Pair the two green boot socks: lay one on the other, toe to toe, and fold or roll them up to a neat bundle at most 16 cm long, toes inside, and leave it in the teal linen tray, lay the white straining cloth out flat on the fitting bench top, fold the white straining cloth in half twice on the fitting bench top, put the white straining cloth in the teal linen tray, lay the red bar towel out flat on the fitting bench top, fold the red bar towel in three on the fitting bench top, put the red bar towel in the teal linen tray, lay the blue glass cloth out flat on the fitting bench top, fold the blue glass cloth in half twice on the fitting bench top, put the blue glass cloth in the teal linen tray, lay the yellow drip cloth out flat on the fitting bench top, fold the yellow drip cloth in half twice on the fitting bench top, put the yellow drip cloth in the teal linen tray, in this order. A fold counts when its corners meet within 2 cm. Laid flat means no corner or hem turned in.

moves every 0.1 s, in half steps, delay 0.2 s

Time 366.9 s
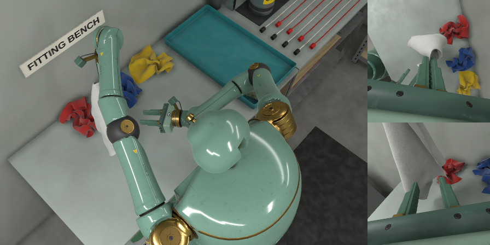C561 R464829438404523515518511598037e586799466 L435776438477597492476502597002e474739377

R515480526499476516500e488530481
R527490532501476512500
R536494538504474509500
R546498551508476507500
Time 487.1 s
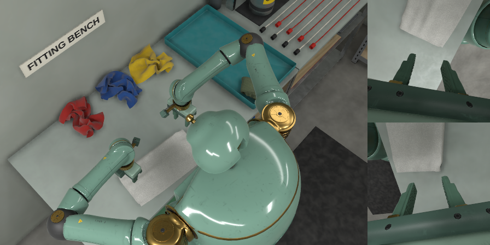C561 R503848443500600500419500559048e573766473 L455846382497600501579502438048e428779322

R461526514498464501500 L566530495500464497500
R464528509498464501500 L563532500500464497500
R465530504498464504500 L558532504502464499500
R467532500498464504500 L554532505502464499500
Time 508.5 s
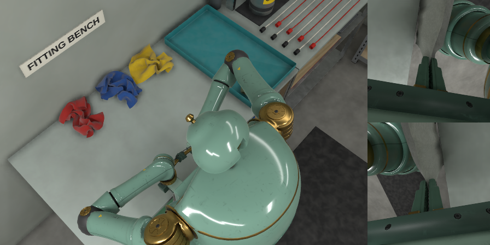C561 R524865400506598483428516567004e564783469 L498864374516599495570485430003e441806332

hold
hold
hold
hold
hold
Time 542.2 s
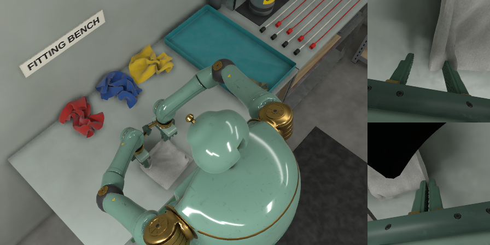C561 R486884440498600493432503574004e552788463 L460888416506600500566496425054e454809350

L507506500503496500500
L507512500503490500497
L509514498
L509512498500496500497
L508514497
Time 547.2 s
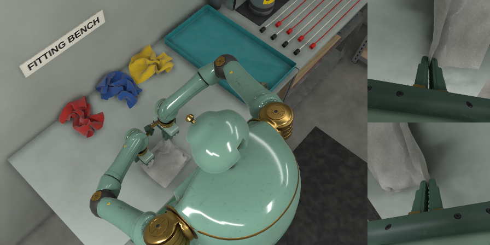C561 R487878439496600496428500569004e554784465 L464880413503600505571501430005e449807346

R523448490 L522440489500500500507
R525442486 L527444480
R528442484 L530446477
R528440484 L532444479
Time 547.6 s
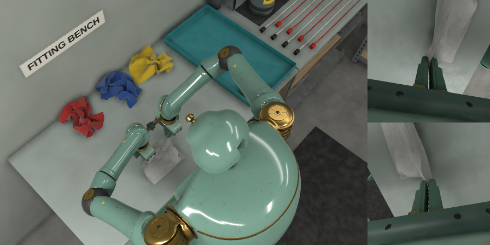C561 R490866436495600496427499568004e557776468 L466866411502600505572502430006e444801345

R531444482 L533444480
R534450479 L533446478
R534454479 L531450474
R533456478 L531452472
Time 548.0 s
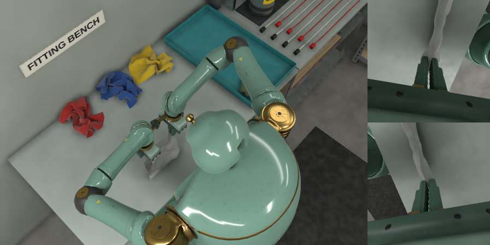C561 R495853431495600496427499568004e561766470 L472854406502600505572503430006e441794344

R533460478 L532456473
R533466480 L532460476
R529474486e446466478 L528470481
R523484490 L523480488
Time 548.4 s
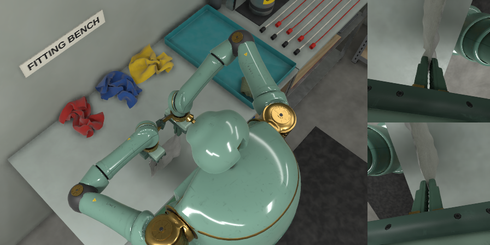C561 R501843425495600496427499568004e565759471 L477844400502600505572502430006e438787344

R516496498
R510502503 L508498501
hold
hold
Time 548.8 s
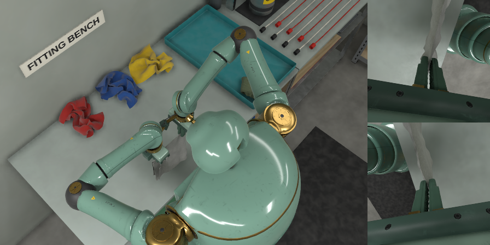C561 R504839423496600496427500568004e566755471 L480840397502600505572502430006e437783345

hold
hold
R506506508 L506502505
L508500507
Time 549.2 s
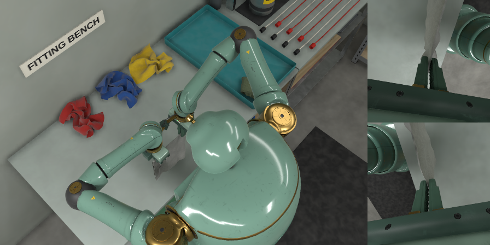C561 R505839423496600496427500568004e566755471 L480840397502600505572502430006e437783345

hold
hold
L507502502
hold
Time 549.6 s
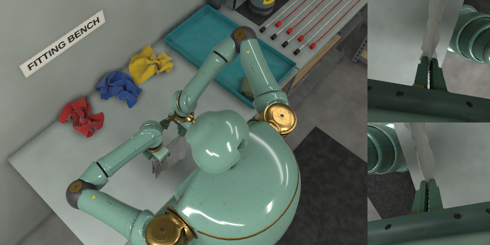C561 R505839423496600496427500568004e567755471 L480840398502600505572502430006e437783346

hold
hold
hold
hold
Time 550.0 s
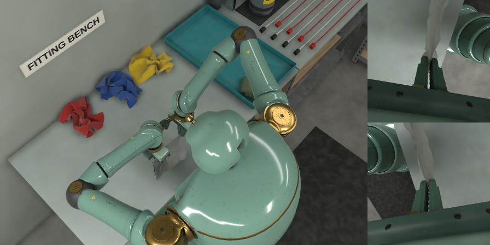C561 R505839423496600496427500568004e567755471 L481840398502600505572502430006e437783346

hold
hold
hold
hold
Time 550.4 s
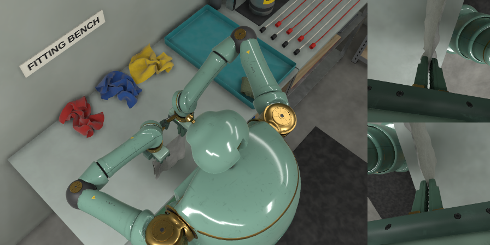C561 R505839423496600496427500568004e567755471 L481840398502600505572502430006e437783346

hold
hold
hold
hold
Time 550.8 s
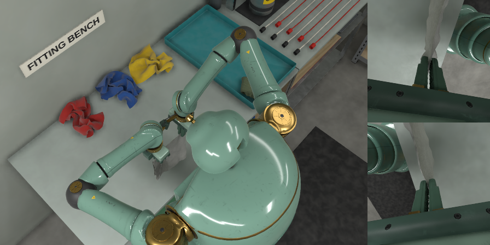C561 R504839423496600496427500568004e567755471 L481840398502600505572502430006e437783346

hold
hold
hold
hold
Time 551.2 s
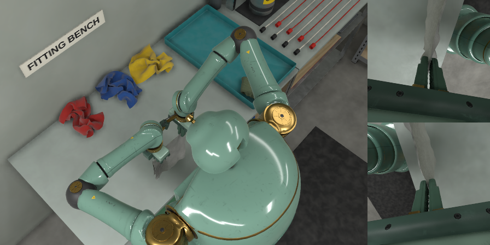C561 R505839423496600496427500568004e567755471 L481840398502600505572502430006e437783346

hold
hold
hold
B500496500
B500490500
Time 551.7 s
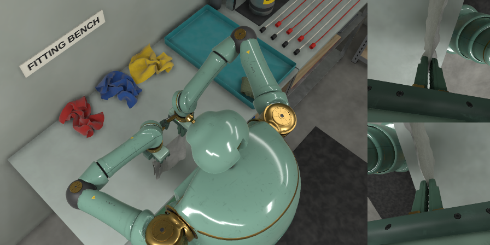C561 R505839423496600496427500568004e567755471 L481840398502600505572502430006e437783346

B500484500
B500478500
B500471500
B500466500
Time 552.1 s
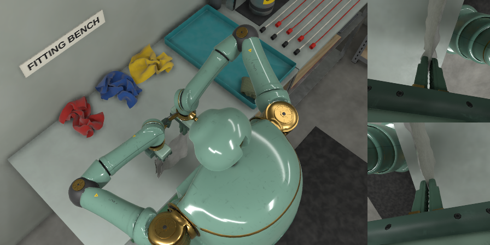C561 R507839426496600496427500568004e569755474 L483840400502600505572502430006e440783348

B500461500
B500456500
B500451500
B500447500
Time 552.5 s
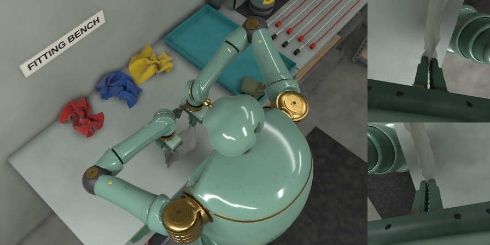C561 R517839436496600496427500568004e579755484 L493840411502600505572502430006e450783359

B500443500
B499436500
B502418520
B503413526
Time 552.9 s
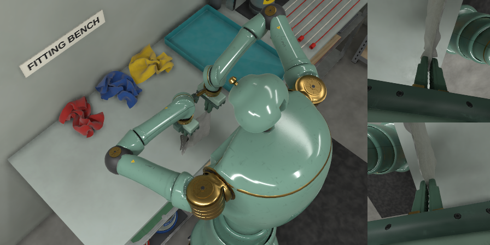C561 R536839453495600495429500571004e594755496 L511839428501600504569502428006e461783374

R490508507 L490508507 B501426507
B500431500
R497498490501500502500 B500436498
B500438498
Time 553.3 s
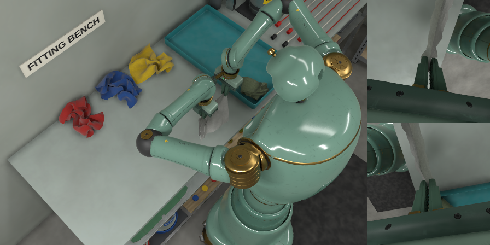C561 R552840474496600495426500568004e605756518 L528840448502600504572501431006e481785388

B500439498
R504520502 B500440498
B500442499
B500444500
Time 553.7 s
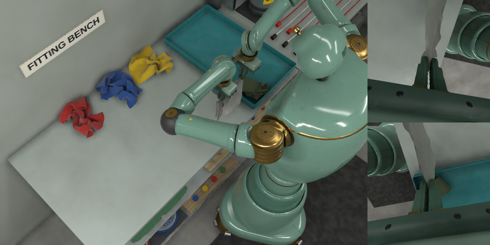C561 R571837493495600496426499568004e624754539 L547838468502600505572502431006e500784408

B500447500
B500452500
B500456500
B500460500
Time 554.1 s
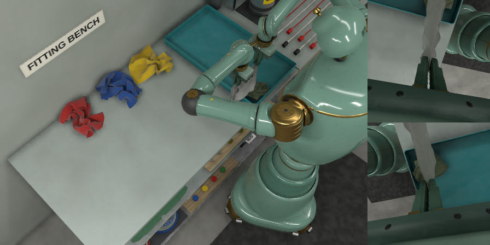C561 R588838511495600496426499568004e641754556 L564838486502600504572502430006e517784426

B500465500
B500471500
B500477500
B499483500
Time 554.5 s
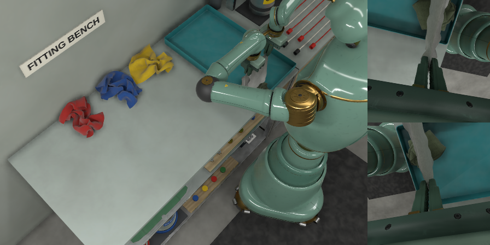C561 R600838524495600496426499568004e653754569 L576838499502600504572502430006e529784439

B499490500
hold
hold
hold
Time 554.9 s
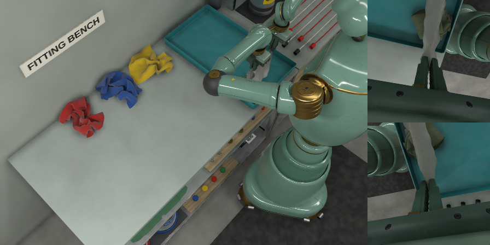C561 R606838530495600496426499568004e659754575 L582838504502600504572502430006e535784444

hold
hold
hold
hold
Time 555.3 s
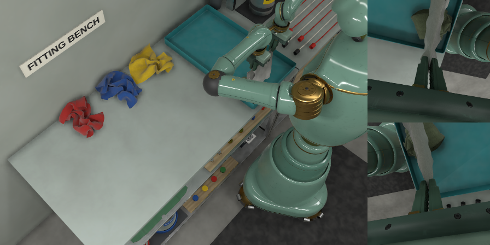C561 R605838529495600496426499568004e659754575 L581838504502600505572502430006e535784444

R502502499 L500502500
R502502499 L502502499
hold
hold
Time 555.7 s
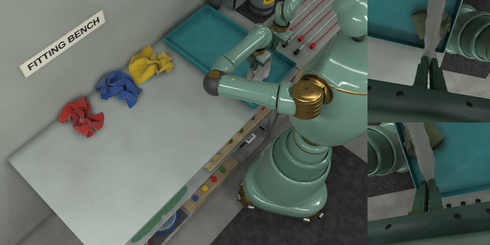C561 R605836529495600496426499568004e659754575 L581837504502600505572502430006e534783444

hold
R512514493 L508514494
R524508485499500498500 L520510487499500498500
R535506476498500497500 L533508480498500497500
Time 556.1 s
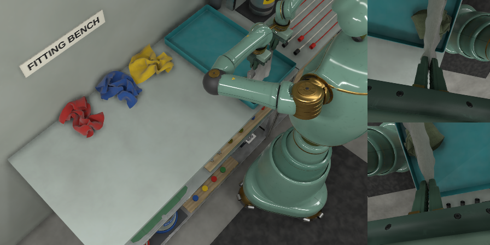C561 R605836529495600496426499568004e659753574 L581836504502600504572502430006e534783444

R542506469496500495500 L541508474496502495500
R545510466496500495500 L547508470496502495500
R549514465495500494500 L551510464496500495500
R550518463495500494500 L551514464494500495500
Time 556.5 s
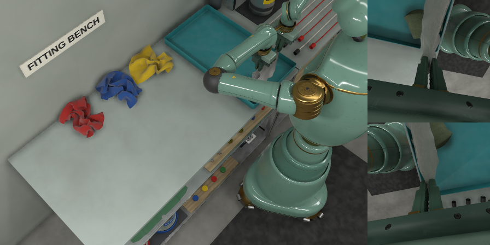C561 R612834525497600494427502568004e661751575 L588834500504600503571499430006e534781446

R550522460492500493500 L549520465492502493500
R552536459491500492500 L547536462493502490500e509526506
R550552460490500490500 L544552459492500489500
R533566470493500490500 L529566468491500492500
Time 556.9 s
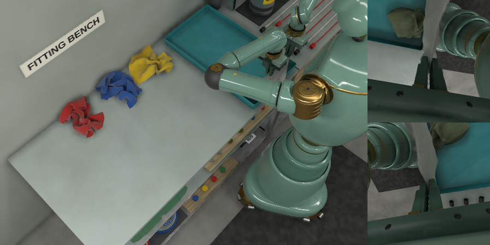C561 R622834517501600491427507568004e662751575 L598834493508600499571494430006e536780449

R512576486494500492500 L512572483492500493500
R501578494494500495500 L502576493495500494500
R497572500495500496500 L497572500496500495500
R488554511 L487554510
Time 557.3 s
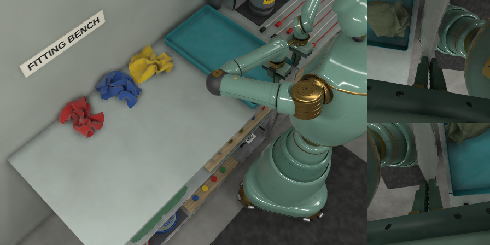C561 R629844511508598485428516567004e659759575 L605843486514599493570485430006e538789447

R476538525499500498500 L475536524499500498500e503516488
R460528540 L460528540499500498500
R449526549499500498500 L449528551499500498500
R446528551499500498500 L448528554499500498500
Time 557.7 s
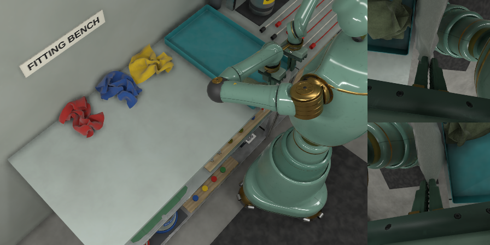C561 R627852513510598482428520567004e659766575 L602852489517598491570481431006e539796444

R449530551499500498500 L450530553
R452532546 L452530546
R452532543502500503500 L452530543504498502500
R451532542 L450532543
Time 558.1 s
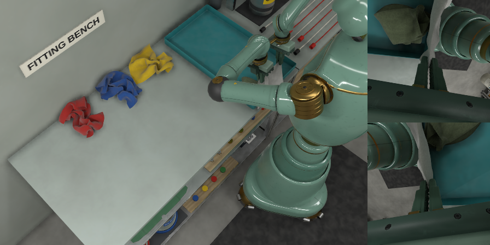C561 R616855524512597481428522566004e658767575 L591854500519598489569479431006e540795446

R451530542504500505500 L450534543502500503500
R452532543 L451534545502500503500
R454536545502500503500 L455534544504500505500
R459534538502502503500 L459532538
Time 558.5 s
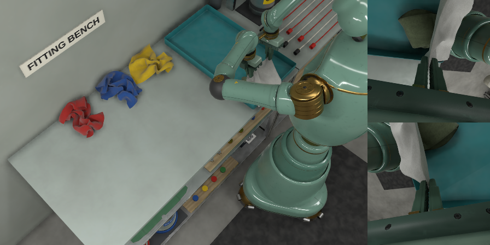C561 R605858534511598482428520566004e655771574 L580858510518598490570480431006e541796449

R466530531 L465530534504500502500
R474526522502500503500 L473526528504500502500
R482524516 L482524519
R489520508 L490520510
